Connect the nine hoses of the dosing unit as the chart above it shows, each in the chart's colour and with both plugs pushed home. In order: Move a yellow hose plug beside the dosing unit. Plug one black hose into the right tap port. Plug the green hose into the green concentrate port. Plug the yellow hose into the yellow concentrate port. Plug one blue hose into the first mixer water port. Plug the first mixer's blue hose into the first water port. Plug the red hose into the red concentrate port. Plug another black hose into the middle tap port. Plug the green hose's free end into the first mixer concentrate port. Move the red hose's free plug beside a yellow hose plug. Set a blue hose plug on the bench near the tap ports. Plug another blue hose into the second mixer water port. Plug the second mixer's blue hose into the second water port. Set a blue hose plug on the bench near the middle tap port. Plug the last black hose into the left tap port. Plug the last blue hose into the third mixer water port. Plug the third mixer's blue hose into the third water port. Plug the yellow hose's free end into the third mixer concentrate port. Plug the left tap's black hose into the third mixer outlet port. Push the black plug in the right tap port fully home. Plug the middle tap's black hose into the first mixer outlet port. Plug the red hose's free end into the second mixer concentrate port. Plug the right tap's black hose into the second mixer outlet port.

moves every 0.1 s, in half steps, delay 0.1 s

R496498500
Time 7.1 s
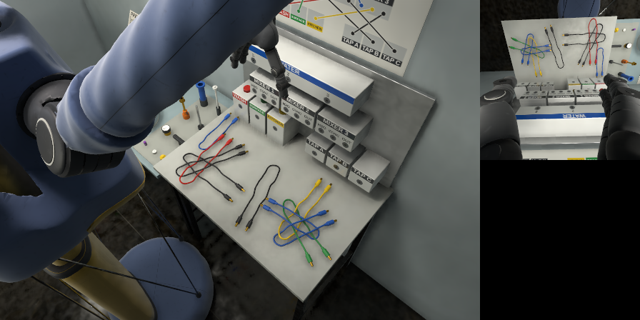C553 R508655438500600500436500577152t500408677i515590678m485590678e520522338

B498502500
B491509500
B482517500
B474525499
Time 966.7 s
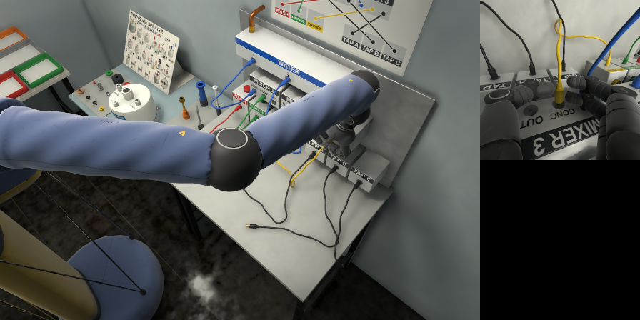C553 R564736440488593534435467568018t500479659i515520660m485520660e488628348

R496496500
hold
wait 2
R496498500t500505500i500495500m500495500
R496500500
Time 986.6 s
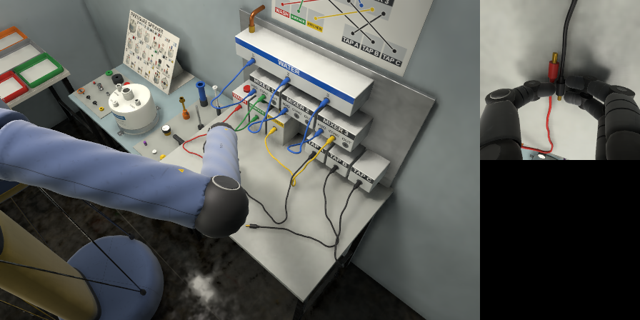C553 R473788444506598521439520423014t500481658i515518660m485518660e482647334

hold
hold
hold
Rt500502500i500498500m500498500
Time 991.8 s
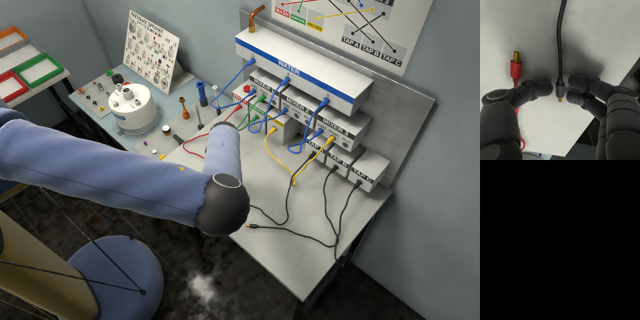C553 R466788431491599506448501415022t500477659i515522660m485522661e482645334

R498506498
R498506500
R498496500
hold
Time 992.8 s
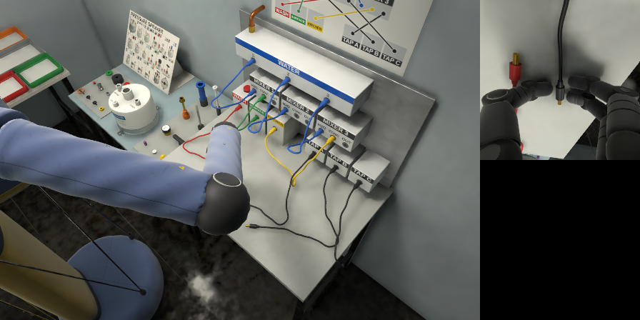C553 R466789430491599506449500414022t500477659i515522660m485522661e482646335

Rt500506499i500495500m500494499
Rt500504500i500495500m500494500
Rt500498500i500495500m500499500
Ri500495500
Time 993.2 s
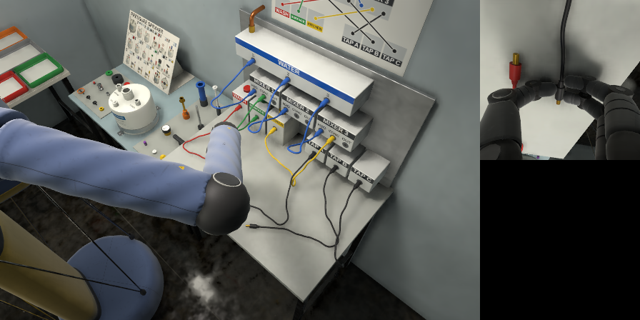C553 R466789430491599506449500414010t500483659i515515660m485516661e482646335

R496500500t500499500i500499500m500499499
Rt500503499m500497499
R498498500t500505498i500501499m500496498
Rt500504498m500497499
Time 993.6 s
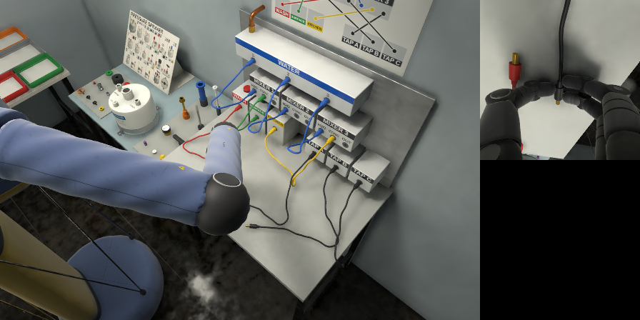C553 R466789430491599506449500414010t500482659i515513660m485515660e482646335

Ri500499500m500497499
Ri500498500
Ri500498499
Ri500498499m500496498
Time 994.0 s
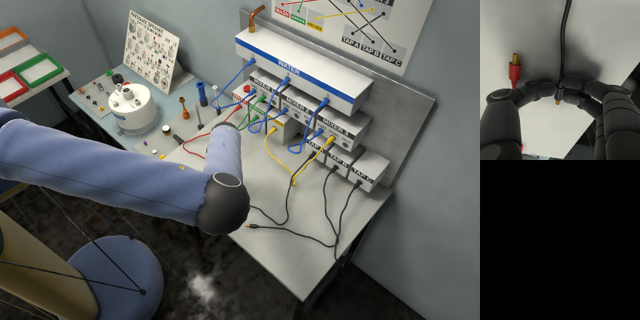C553 R466789430491599506449500414009t500483658i515514660m485515661e482646335

hold
Rt500504498i500497499m500495498
Rt500507497i500495498m500493497
R496494502i500494497
R496492500t500508496
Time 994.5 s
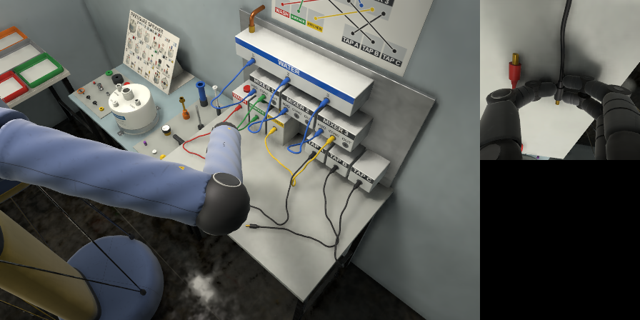C553 R466789430491599506449500414008t500483658i515513660m485514660e482646335

R498490500m500493496
R498490500i500494497
R498488500
R498488500
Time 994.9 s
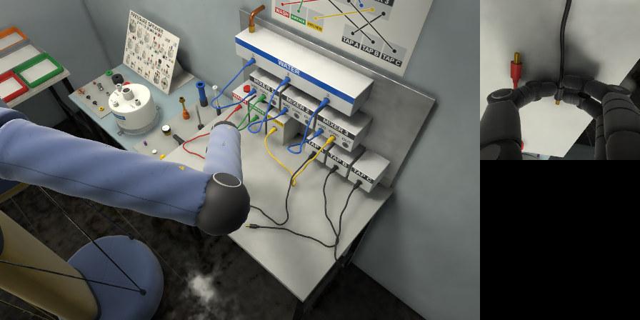C553 R466788430491599506449500414007t500484658i515513660m485514660e482645334

R498490500
hold
R498496498
hold
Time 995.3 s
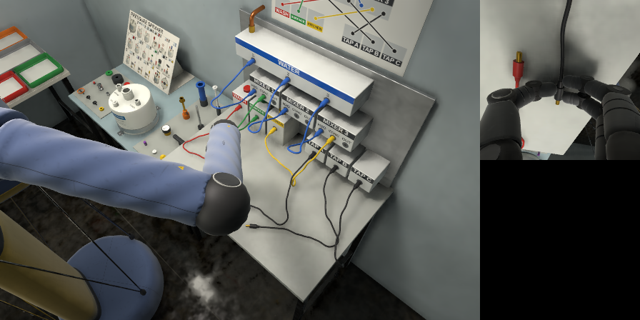C553 R466787430491599506449500414007t500484658i515513660m485514660e482645334

R498496500
R498494500
R500488498500502500500
R504480494500506500500
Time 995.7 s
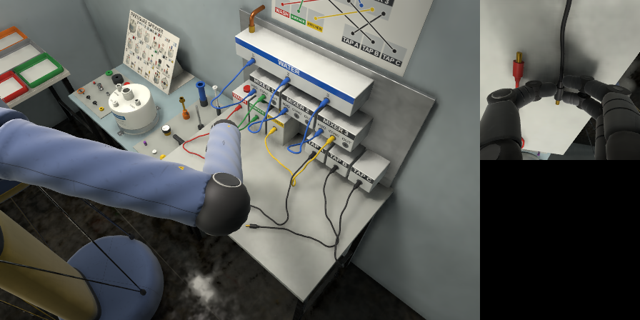C553 R466786430491599506449500414007t500484658i515513660m485514660e483644334

R508472490500510500500
R510462488500514500500
R514452484500518500500
R518446480500520500500
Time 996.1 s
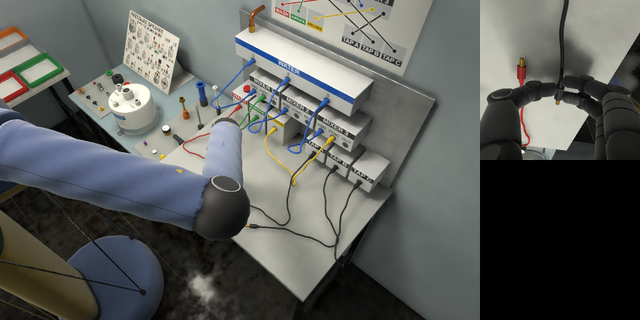C553 R468781428491599506443500418007t500484658i515513660m485514660e482642329

R522446478500522502500
R526450475500524502500
R529452471498524500500
R529454469498524500500
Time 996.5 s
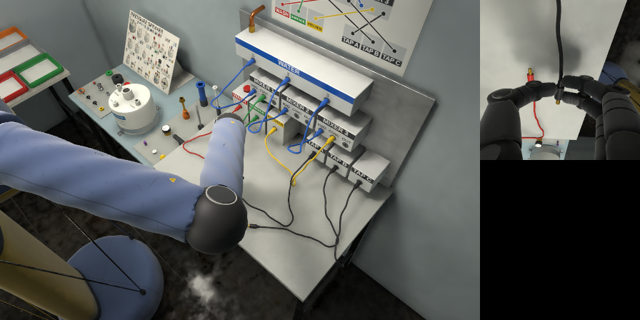C553 R473771424492599508430500428006t500484658i515512659m485514660e481636320

R529456469500526500500e491472460
R529460467500528502500
R533462465498528502500
R533464465498526502500
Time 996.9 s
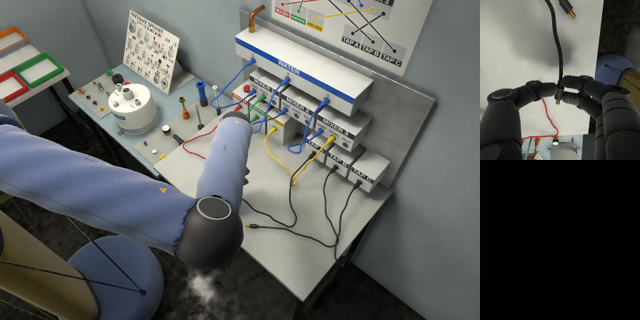C553 R480762417493599509418500443006t500484658i515512659m485514660e479630312

R533466467498526500500
R533466465498528500500
R533464465500528500500
R533464463500528500500
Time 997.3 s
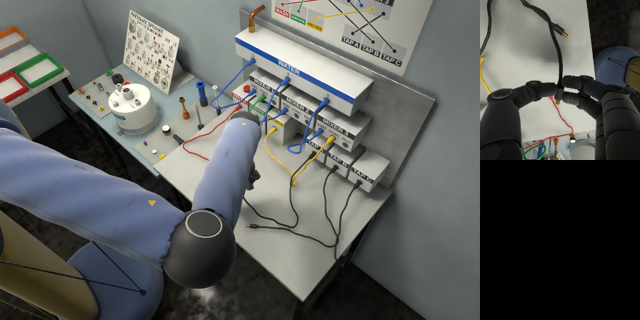C553 R488755409494599510408498461006t500484658i515512659m485514660e476627304

R533466463498528502500
R535468465498528502500
R539470467500526502500e487482474
R539474465500526502500
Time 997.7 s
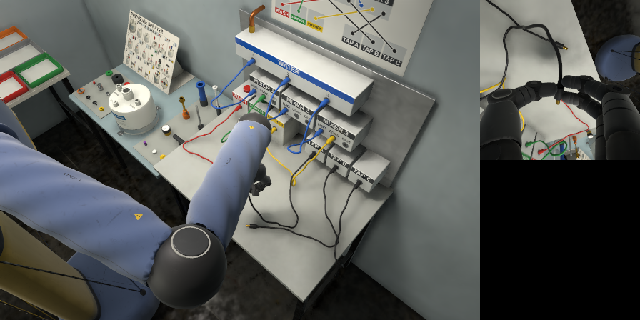C553 R496748402495599511402497481006t500484658i515512659m485514660e473623296

R541476465498528502500
R543478467498528504500
R547478469500526504500
R547480471500526504500
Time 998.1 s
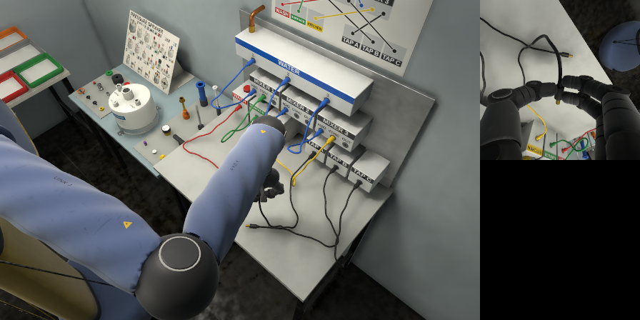C553 R506744394495599511400495501006t500484658i515512659m485514660e471621292

R547484473500526504500
R547486473500526504500
R551488473502524504500
R551488473502524504500
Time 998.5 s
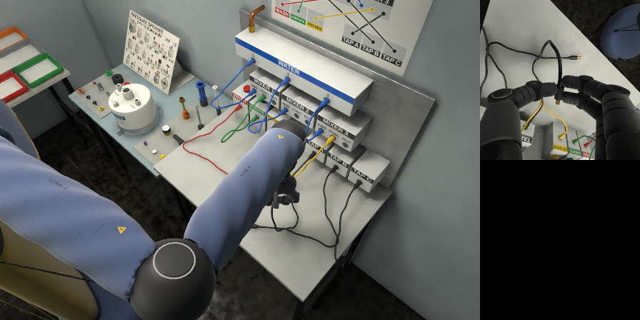C553 R516741388493599513402491520006t500484658i515512659m485514660e469620290

R552490475502524506500
R554492479502524506500e506498512
R556492485502524506500
R558492493502522504500
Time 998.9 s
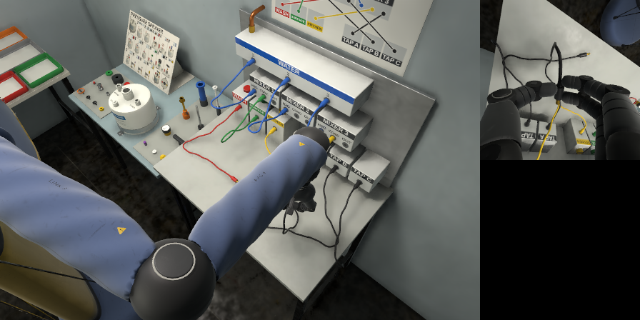C553 R528739383491598516408486537006t500484658i515512659m485514660e470619290

R558494503504520506500
R556494509504518506500
R552492517504516506500
R549492525504512504500
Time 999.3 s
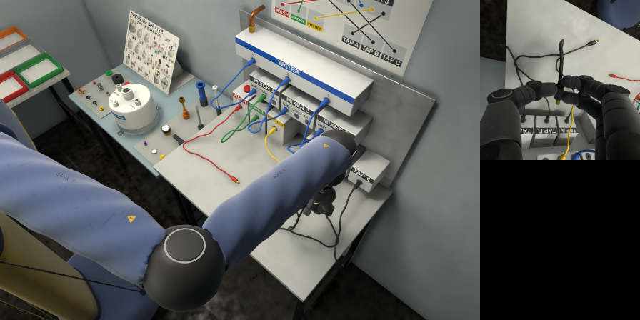C553 R541739383489597521416480550006t500484658i515512659m485514660e473621297

R547494531504510504500
R547496535504510504500
R545496537504510504500e529508571
R545496537502508504500
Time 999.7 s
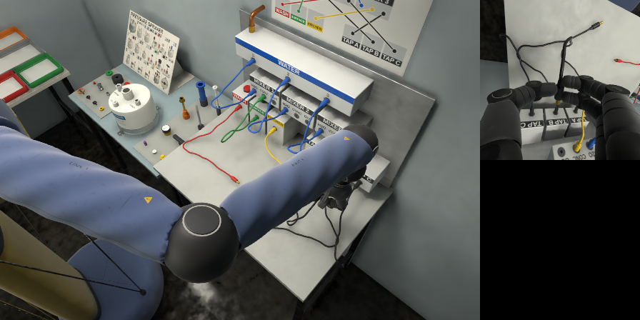C553 R552738390486596525421474556006t500484658i515512659m485514660e478623307

R543494539502508504500
R541496541502506502500
R541492541502506502500
R537490545502504502500
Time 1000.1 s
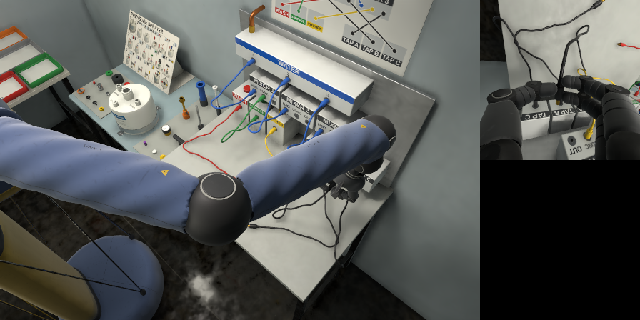C553 R562738398484595528425470560006t500484658i515512659m485514660e483624322

R533490549502502500500
R527492551
R521492554
R515490556
